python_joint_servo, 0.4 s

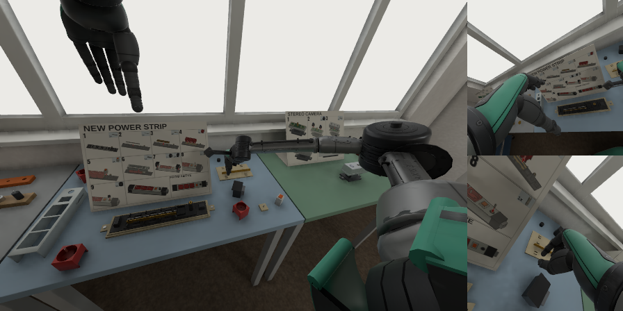R joints 113 69 -121 108 46 -57 81, 564 -358 83, 8 -4 -100, 91 -41 9, 0, tips 15 36 125, 16 58 126, 7 44 74, -10 40 66, -21 39 59. L joints 113 3 -60 81 61 -113 66, 491 -74 424, 0 0 -100, -100 0 0, 96, tips 15 12 123, 21 -106 124, 4 -106 125, -13 -107 122, -28 -104 102. Torso joints 218. Base. Camera 144 -53 507, 66 -51 -55, -57 -82 9
right.servo_j([1.979, 1.209, -2.116, 1.877, 0.794, -1.001, 1.416])
right.gripper.move(0.000)
right.move_thumb(0.015, 0.036, 0.125)
right.move_index(0.016, 0.058, 0.126)
right.move_middle(0.007, 0.044, 0.074)
right.move_ring(-0.010, 0.040, 0.066)
right.move_little(-0.021, 0.039, 0.059)
left.servo_j([1.971, 0.059, -1.041, 1.421, 1.062, -1.964, 1.150])
left.gripper.move(0.096)
left.move_thumb(0.015, 0.012, 0.123)
left.move_index(0.021, -0.106, 0.124)
left.move_middle(0.004, -0.106, 0.125)
left.move_ring(-0.013, -0.107, 0.122)
left.move_little(-0.028, -0.104, 0.102)
torso.move(0.218)
base.move(0.000, 0.000, 0.000)

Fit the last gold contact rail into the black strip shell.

right.servo_j([1.878, 1.164, -2.112, 1.559, 0.882, -0.762, 1.255])
right.move_index(0.016, 0.059, 0.126)
right.move_middle(0.006, 0.044, 0.074)
right.move_ring(-0.010, 0.041, 0.065)
left.servo_j([1.965, 0.061, -1.044, 1.424, 1.061, -1.961, 1.151])
torso.move(0.220)
